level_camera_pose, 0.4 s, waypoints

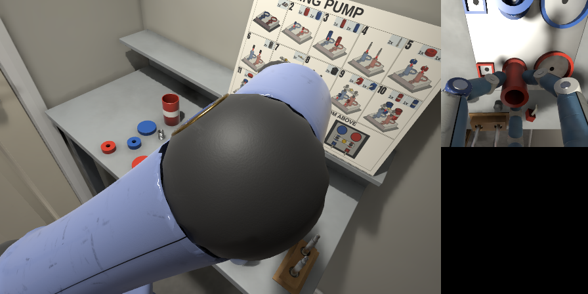R 117 489 384, 0 100 0, 94 0 35, 25, tips 0 -20 146, 18 9 146, -17 12 145. Base. Camera 589, 6 73 68, 100 -8 0
R529622346500600500594500535025t500500500i500500500m500500500 B500500500

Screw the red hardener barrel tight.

R529622346500600500595500532010t500518492i474491486m518481487
